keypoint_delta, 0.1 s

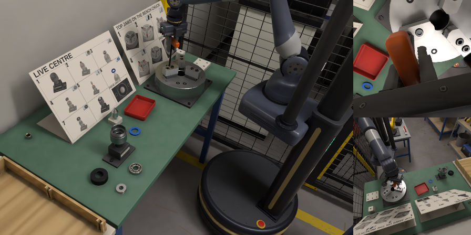R 48 637 1151, 0 100 0, 86 0 52, 20. Base. Camera 863, 7 67 74, 99 -11 0

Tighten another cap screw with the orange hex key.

R504500502524500504476500498 B500500500
